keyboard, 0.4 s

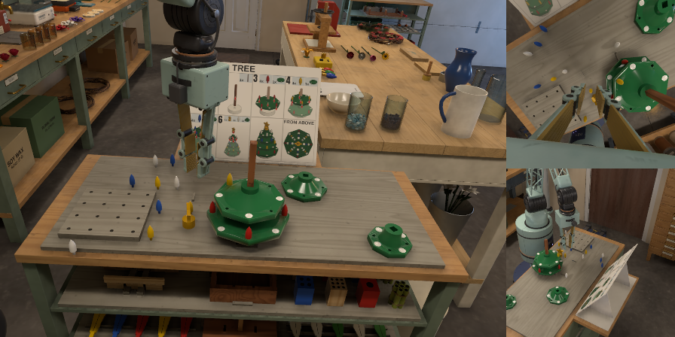R -102 471 776, 0 100 0, 82 0 -57, 28. Camera 613, 3 52 85, 100 -6 0

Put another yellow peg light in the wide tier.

> a8 f47 s17 q15
